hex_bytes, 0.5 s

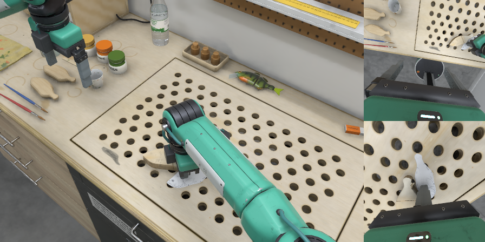R 6 746 477, 0 100 0, 24 0 -97, 0. L -251 493 583, 0 100 0, 78 0 -62, 110. Camera 899, 0 75 66, 100 0 0

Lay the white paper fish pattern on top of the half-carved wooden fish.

7F87FB85A800800800FFF800800800800800800000
